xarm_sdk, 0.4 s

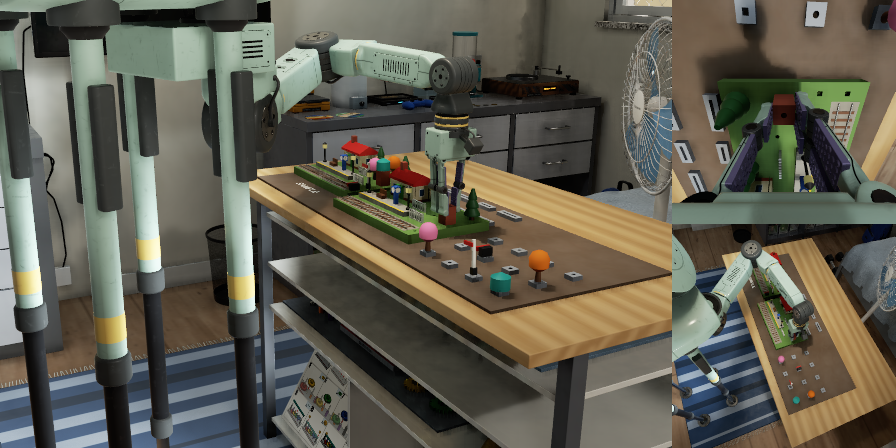R 547 -228 66, 0 0 -100, -96 30 0, 24. Base. Camera -673 -1133 478, 68 67 -29, 70 -71 0
arm.set_servo_cartesian([547.2, -227.8, 65.6, 179.8, 0.1, -107.2])
arm.set_gripper_position(167)
base.move(0.0, 0.0, 0.0)

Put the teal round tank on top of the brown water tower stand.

arm.set_servo_cartesian([547.5, -227.9, 69.4, 179.7, 0.1, -107.2])
arm.set_gripper_position(273)
base.move(0.0, 0.2, 0.0)
